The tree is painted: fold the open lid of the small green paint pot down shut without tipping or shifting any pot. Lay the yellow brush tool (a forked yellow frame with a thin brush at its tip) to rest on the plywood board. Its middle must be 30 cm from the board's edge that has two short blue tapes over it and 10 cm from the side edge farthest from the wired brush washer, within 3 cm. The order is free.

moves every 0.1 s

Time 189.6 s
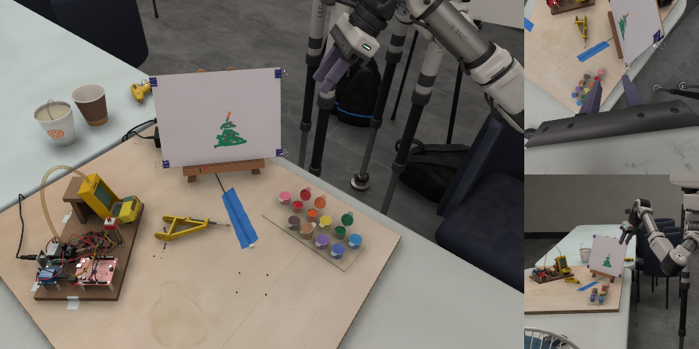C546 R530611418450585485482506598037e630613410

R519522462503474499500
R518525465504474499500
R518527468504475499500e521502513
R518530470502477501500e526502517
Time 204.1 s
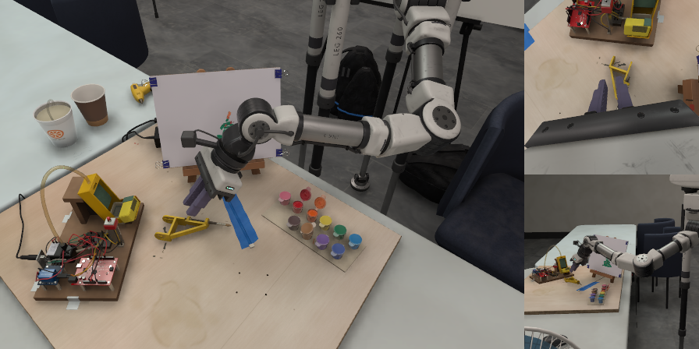C546 R464656375443579477463500593017e585626407

R492521495
R491523495
R491524495
R491523496
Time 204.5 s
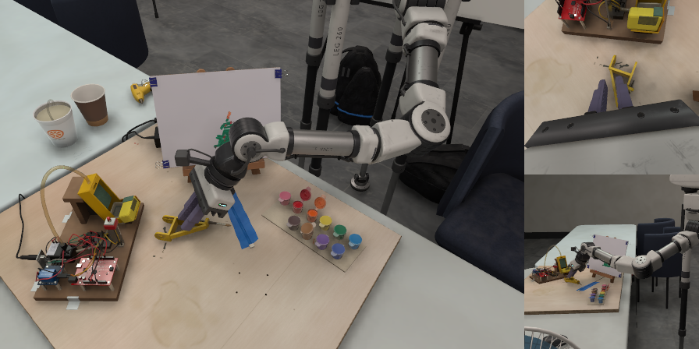C546 R460665373443579478463500593017e582628408

R493520496
R495515498
R497509499
hold
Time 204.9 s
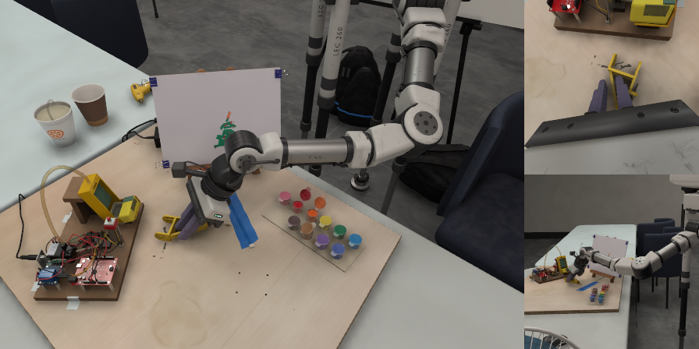C546 R458671372443579477463500593017e579630410

hold
hold
R500499500500499500483
hold
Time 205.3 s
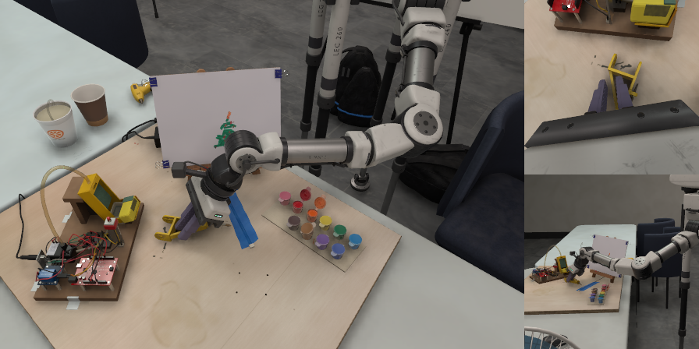C546 R458671372443579477462500593017e579630410

R500500500
hold
hold
hold
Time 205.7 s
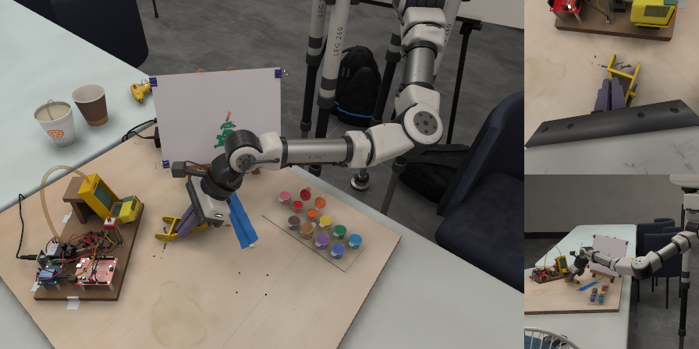C546 R458671372443579477462500593004e579630410

R501494499
R501483499500498500500
R507473492500495500500
R516470482500493500500
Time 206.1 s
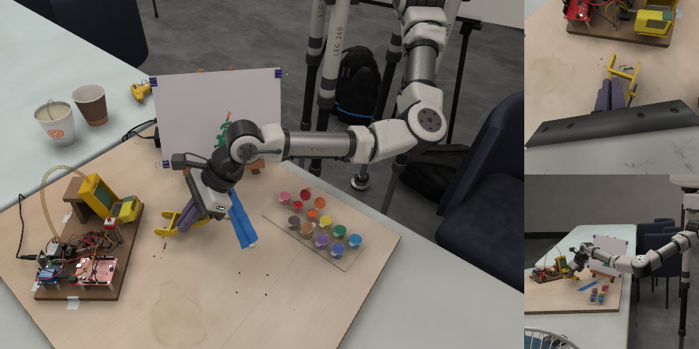C546 R461663370444579474458500591004e580628408

R527476470500492500500
R533488464500492500500
R537497460500493500500
R538500458500493500500
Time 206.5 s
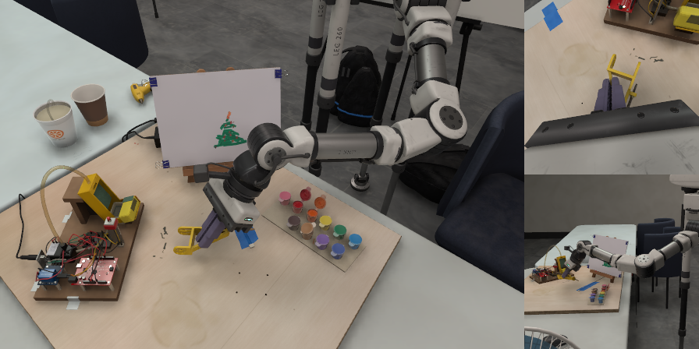C546 R475658355447579468448500586004e588625406

R538500458500493500500
R537500459500493500500
R537500459500492500500
R538500458500492500500
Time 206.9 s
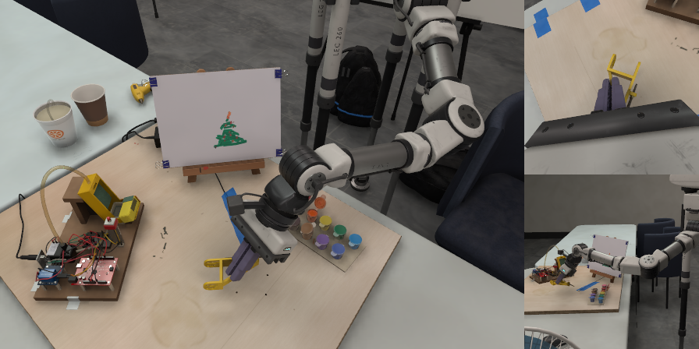C546 R491658338451579463439499579004e596624406

R538501458500493500500
R538503459500493500500
R534511464499492500500
R526524472499492500500
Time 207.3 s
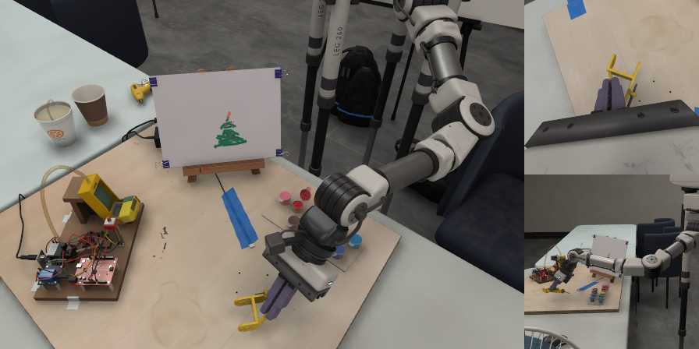C546 R506661322455579458431500573004e600623405

R516531483500493500500
R507528492500495500500e496513505
R501517498500497499500e496510505
Re497504502
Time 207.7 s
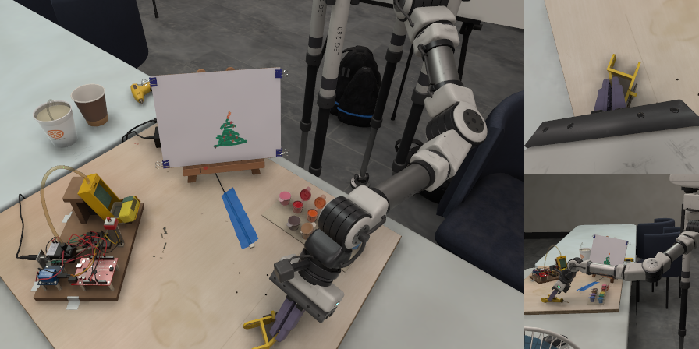C546 R509670319458579455427500568004e599628407

hold
R500502500500500500500
hold
hold
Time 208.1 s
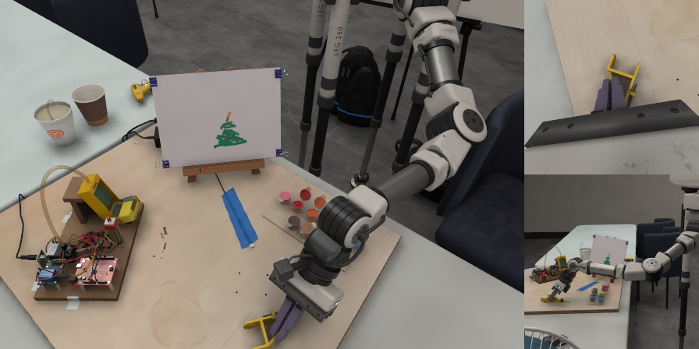C546 R509670319458579455427500568004e599628407

R500500500
hold
hold
hold
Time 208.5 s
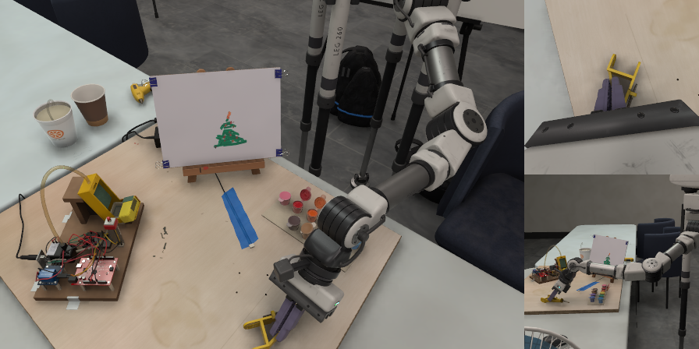C546 R509670319458579455427500568004e599628407

R500500500500500500515
hold
hold
hold
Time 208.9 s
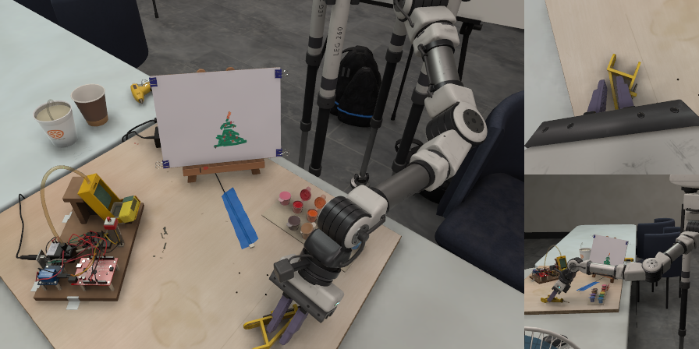C546 R509670319458579455427500568019e599628407

hold
hold
R500497500
R501489501
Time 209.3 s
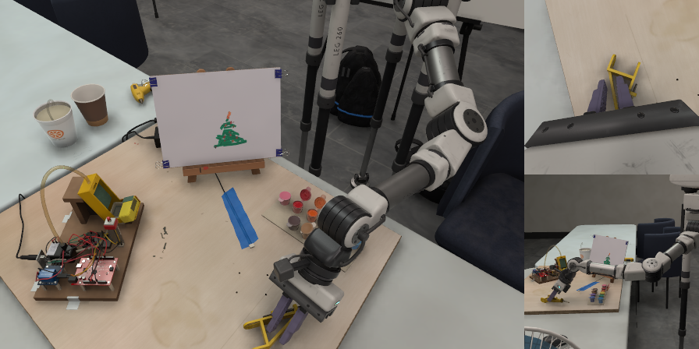C546 R509670319458579455427500568019e599628407

R502478503
R504467505
R506460506
R508456508
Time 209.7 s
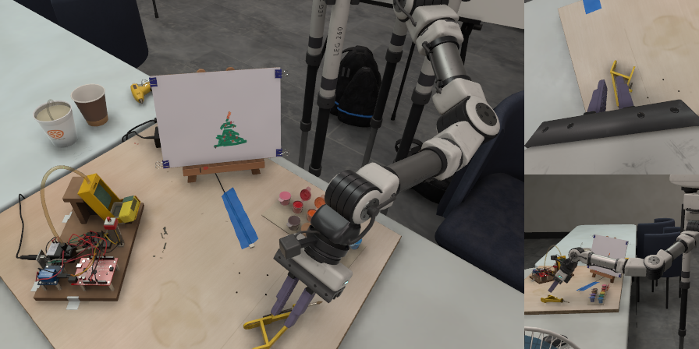C546 R510655321458578455427500568019e603623406

R509458509
R508465507
R505476505
R503488502
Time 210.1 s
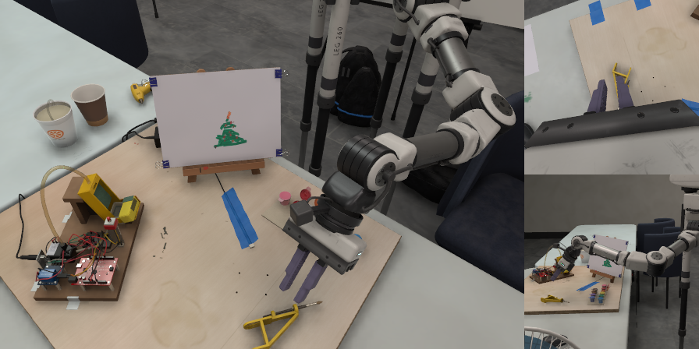C546 R513642324458578455427500568019e607618405

R501497501
hold
hold
hold
